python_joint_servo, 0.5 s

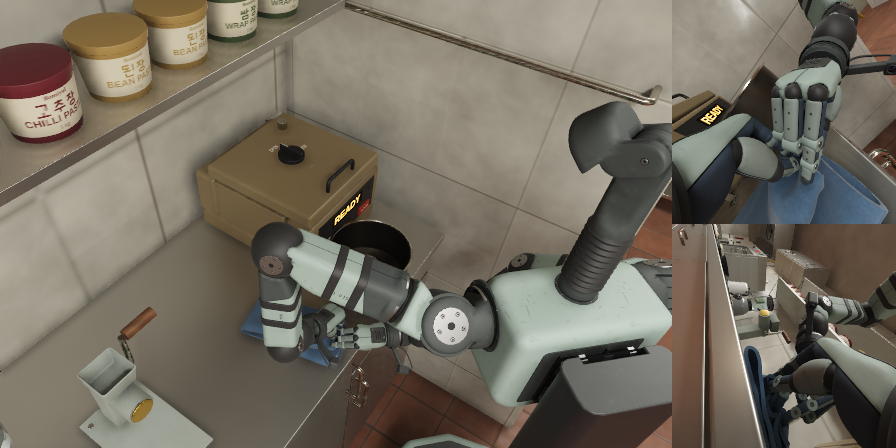R joints 53 -16 52 73 -41 3 -147, 253 344 34, 33 82 -47, -38 57 73, 0, tips 12 32 106, 14 45 106, 5 38 52, -8 36 47. L joints 134 55 -49 125 -58 -12 -114, 290 334 33, 19 -19 -96, -68 68 -27, 0, tips 14 -28 105, 15 -43 106, 5 -38 53, -8 -36 47. Torso joints 773. Camera -389 519 1086, 69 -17 -71, -19 -98 5
right.servo_j([0.923, -0.280, 0.908, 1.274, -0.713, 0.046, -2.567])
right.gripper.move(0.000)
right.move_thumb(0.012, 0.032, 0.106)
right.move_index(0.014, 0.045, 0.106)
right.move_middle(0.005, 0.038, 0.052)
right.move_ring(-0.008, 0.036, 0.047)
left.servo_j([2.331, 0.965, -0.855, 2.183, -1.015, -0.205, -1.997])
left.gripper.move(0.000)
left.move_thumb(0.014, -0.028, 0.105)
left.move_index(0.015, -0.043, 0.106)
left.move_middle(0.005, -0.038, 0.053)
left.move_ring(-0.008, -0.036, 0.047)
torso.move(0.773)

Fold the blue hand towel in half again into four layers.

right.servo_j([0.924, -0.280, 0.908, 1.276, -0.714, 0.047, -2.568])
right.move_thumb(0.014, 0.056, 0.098)
right.move_index(0.017, 0.027, 0.099)
left.servo_j([2.329, 0.967, -0.851, 2.181, -1.014, -0.205, -1.998])
left.gripper.move(0.012)
left.move_thumb(0.012, -0.022, 0.104)
left.move_index(0.012, -0.057, 0.105)
left.move_middle(0.005, -0.036, 0.062)
left.move_ring(-0.008, -0.033, 0.054)
